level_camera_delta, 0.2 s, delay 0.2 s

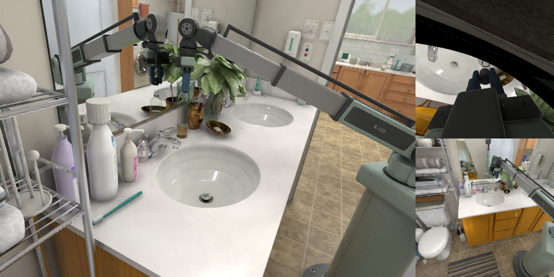R -62 258 1000, 1 100 0, -11 0 99, 24. Camera 480, 5 43 90, 99 -11 0

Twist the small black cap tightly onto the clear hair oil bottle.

R498516503500500500476
